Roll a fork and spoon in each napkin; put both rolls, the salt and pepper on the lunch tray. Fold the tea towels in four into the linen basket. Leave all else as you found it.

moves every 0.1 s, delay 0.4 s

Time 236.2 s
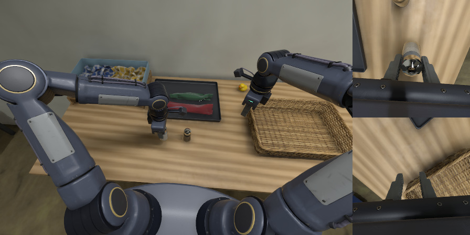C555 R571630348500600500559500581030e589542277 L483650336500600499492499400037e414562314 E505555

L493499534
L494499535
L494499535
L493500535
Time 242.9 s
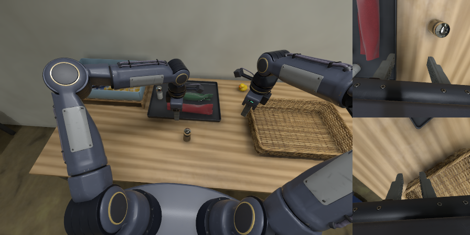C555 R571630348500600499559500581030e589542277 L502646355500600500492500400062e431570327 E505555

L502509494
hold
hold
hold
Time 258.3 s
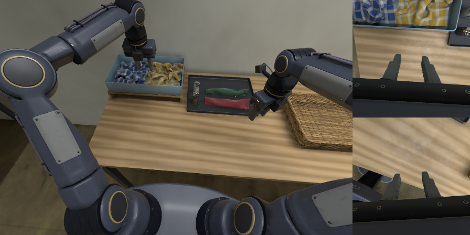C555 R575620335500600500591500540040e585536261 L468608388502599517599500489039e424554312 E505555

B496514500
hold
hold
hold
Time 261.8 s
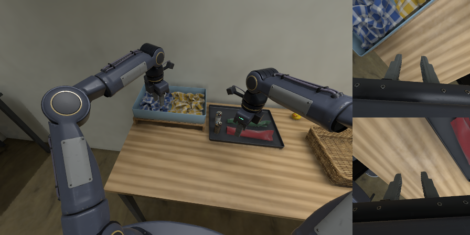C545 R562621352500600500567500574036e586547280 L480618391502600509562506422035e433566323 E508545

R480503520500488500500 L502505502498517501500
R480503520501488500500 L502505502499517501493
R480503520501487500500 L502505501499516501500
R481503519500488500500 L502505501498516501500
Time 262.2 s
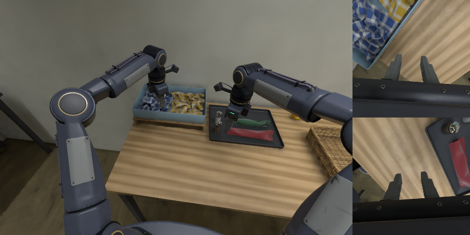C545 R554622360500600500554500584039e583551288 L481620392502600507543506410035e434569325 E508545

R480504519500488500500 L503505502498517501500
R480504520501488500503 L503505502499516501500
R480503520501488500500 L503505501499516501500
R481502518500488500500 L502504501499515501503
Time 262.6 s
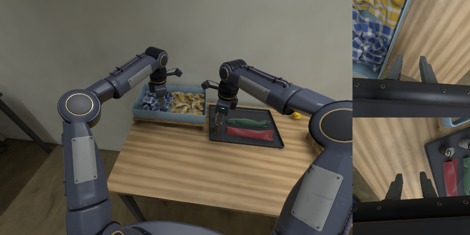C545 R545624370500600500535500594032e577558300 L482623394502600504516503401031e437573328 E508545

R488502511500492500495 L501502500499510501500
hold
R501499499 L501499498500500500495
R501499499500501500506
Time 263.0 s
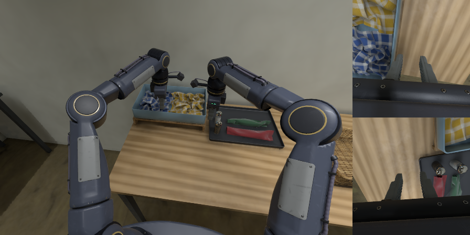C545 R537625378500600500520500598035e571563307 L484626395501600501495501400031e438575330 E508545

R500499499
R500500498500500500500 L500500499500500500505
R500499498
L500499499
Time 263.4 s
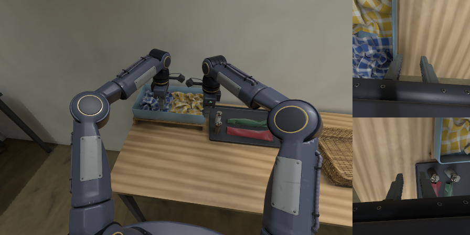C545 R534626381500600500513500599030e567566310 L484626395500600500486500401034e440576331 E508545

R500499499
hold
hold
B501500500
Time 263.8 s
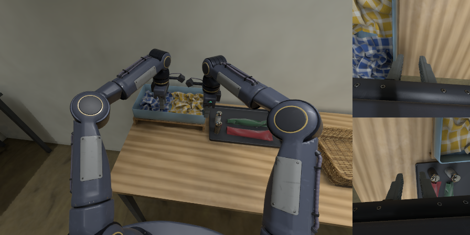C545 R534626381501600500513500599030e567566310 L484626395500600500486500401029e440576331 E508545

B509499500
B522498499
B534497499
B539496499
B536496499
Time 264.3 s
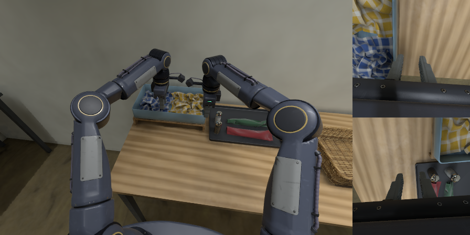C545 R534626381501600500513500599030e568566311 L484626395500600500486500401029e440576332 E508545

B523498499
hold
hold
hold
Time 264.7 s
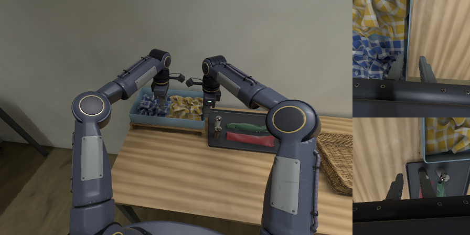C545 R534627381500600499513501599030e568566311 L484627395500600500486500401029e440576332 E508545

hold
hold
hold
hold
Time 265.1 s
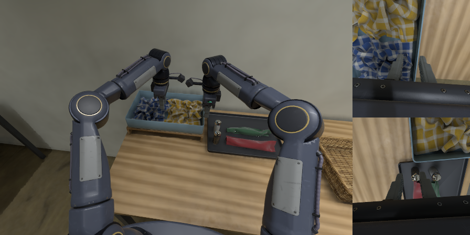C545 R534625381501600500513500599030e568565310 L484626395500600500486500401029e440575331 E508545

R499501499500507500500 L500500498500493500500
R498503501500515500500 L500503498500485500500
R497504502500518500500 L501504499500482500500
R498503501500517500503 L500503499500483500500
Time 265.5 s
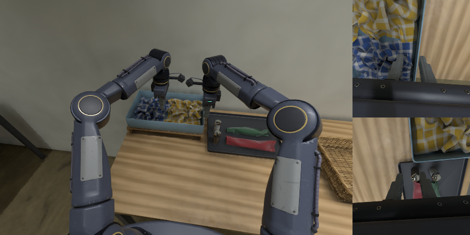C545 R534626381500600500513500599030e567566310 L484626395500600500486500401029e440576330 E508545

R498502501501517500500 L501502498500483500500
R498503501501517500500 L501502498500482500500
R497503501500517500500 L501503498500483500500
R497503502500518500496 L501503498501483500500
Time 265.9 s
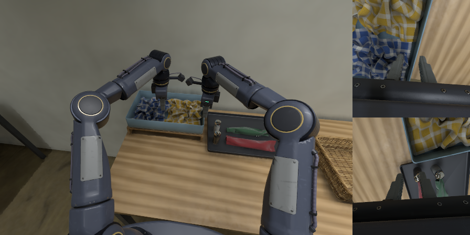C545 R533627382500600499530501595030e566566311 L484627395500600500503500400029e440575330 E508545

R497503501500517500500 L501503498500483500500
R498503500500517500500 L500502498500482500500
R498503501500517500500 L501503499500482500500e501503502
R497503502500518500500 L501503498500482500500e500503502
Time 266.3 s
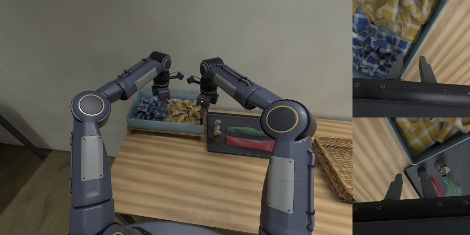C545 R532629383500600500554500584033e564567311 L484629395500600500529500404029e440575330 E508545

R497503502501517500500 L500503498500483500500e501502501
R498503501501517500500 L500502498500483500500e502501500
R498503501500517500500 L501503498500483500500e502501501
R498503501500517500500 L501503498500483500500e502501501
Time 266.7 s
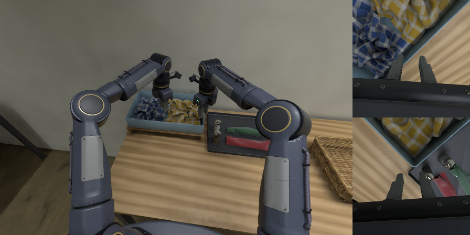C545 R531631384500600499576500565029e561568312 L485631395500600500556500417029e440575330 E508545

R498504501500517500500 L501503499500483500500e502501501
R497503501500517500500 L501502499501483500500e502501501
R497502501501518500500 L501503498501482500500
R497503501501518500503 L500503498500482500503
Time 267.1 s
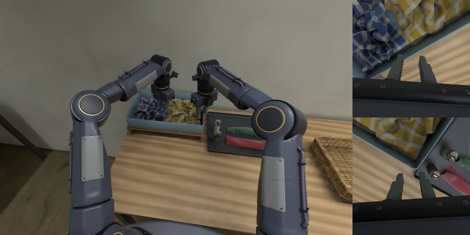C545 R530632385500600500589500546029e560568313 L485632395500600500573500432029e440574330 E508545

R498503501500517500500 L500503498500483500500
R498504501500517500500 L501503499500483500500
R498503501500517500500 L501503498500483500500
R497504501500516500503 L501504498500484500503
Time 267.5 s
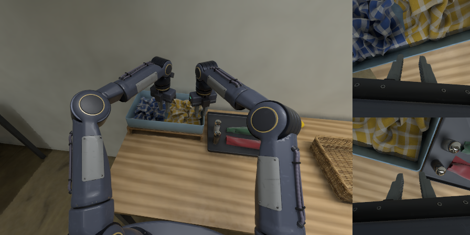C545 R529634386500600500598500518029e557569313 L485634394500600500590500456029e440574329 E508545

R497510501500510500496 L501510498500490500496
R497516502 L503516497
R498520502 L504519496
R498519501 L504518497
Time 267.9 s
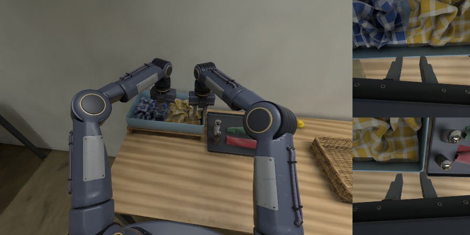C545 R528635387500600500600500496032e556570314 L485635394500600500597500478032e441573329 E508545

R499511500 L502511498
hold
R500499499 L500499498
hold
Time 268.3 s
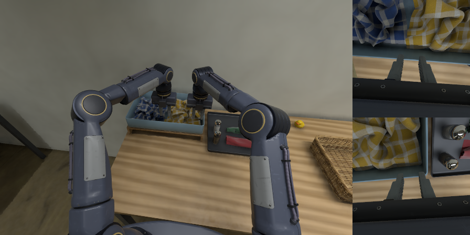C545 R526641389500600499599499487028e554572316 L486641394500600500599500487028e440574330 E508545

R500500499 L501500499
R500504499 L501505499
R501509499 L500510499
R501512499 L500512499
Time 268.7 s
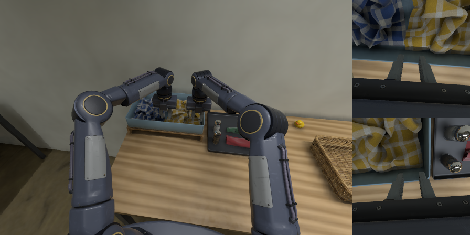C545 R526644389500600499599499487028e554574317 L487644393500600500599500486028e440575330 E508545

R500513498 L500512499
R500513498 L500512499e498509505
R501512499 L500512499
R501512499 L500512499
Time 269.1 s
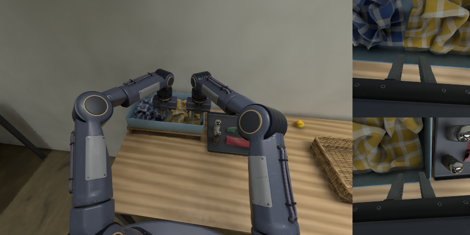C545 R526647389500600500599500487028e554574317 L487647393500600500599500486028e440576331 E508545

R500513499 L500512499
R500513499 L500512499
R500512499 L500513499
R500513498e504509504 L500514499
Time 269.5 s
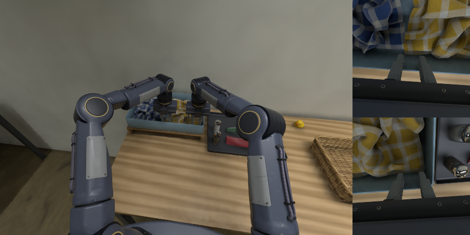C545 R526653389500600499599499487028e554577318 L487653394500600500599500486028e439579332 E508545

R500512499e504509504 L501512499
R501507499e501506502 L500507499
hold
R500499499
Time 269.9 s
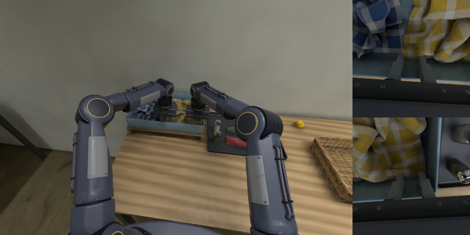C545 R526658389500600499599499487028e554578319 L487658394500600500599500486028e439581333 E508545

R500499499
L501499499
hold
L501499499
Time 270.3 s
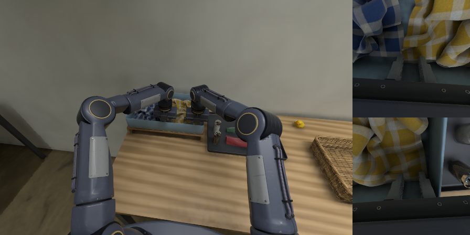C545 R526662389500600500599499487028e555580320 L487662394500600500599500486028e439582334 E508545

L502499499
hold
hold
hold
R500501499 L500500499
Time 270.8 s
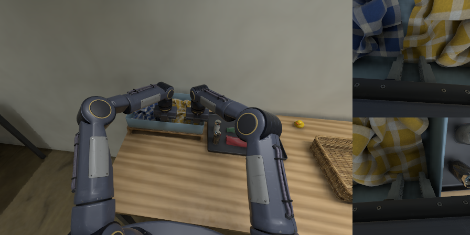C545 R526662389500600499599499487028e555580320 L487662394500600500599500486028e440583334 E508545

R501502499 L500502499
hold
hold
hold
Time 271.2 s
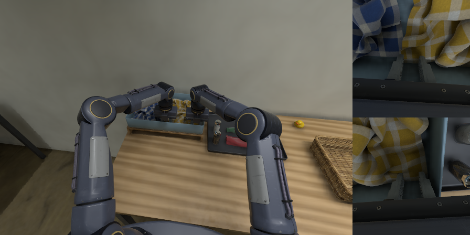C545 R526662389500600500599499487028e555580320 L487662394500600500599500486028e440583334 E508545

R500501498
R500502498
hold
hold
hold
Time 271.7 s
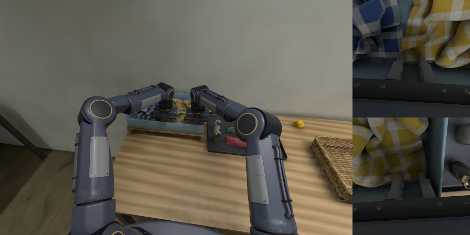C545 R526663389500600500599500487028e555580320 L487663394500600500599500486028e440583334 E508545

R500501499
R500502499
hold
hold
hold
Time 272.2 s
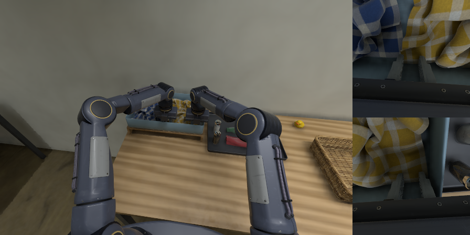C545 R526663389500600499599499487028e555581320 L487663394500600500599500486028e440583334 E508545

R500501498
R500502498
R501502499
hold
hold
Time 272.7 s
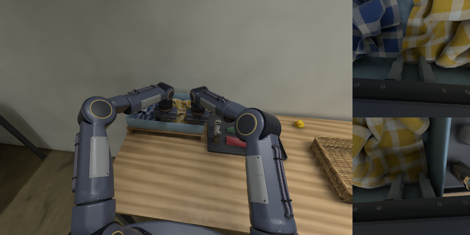C545 R526664389500600500599499487028e555581320 L487663394500600500599500486028e440583334 E508545

hold
R500501498
R501503499
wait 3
L500502499
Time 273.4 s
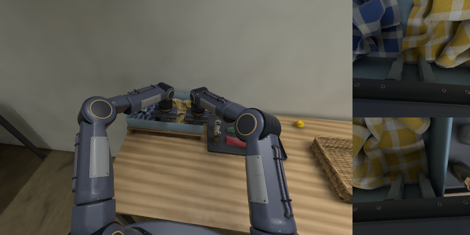C545 R526665389500600500599500487028e555581321 L487663394500600500599500486028e440583334 E508545

R500502498 L500504499
L500505499
L500504499
hold
L500501498
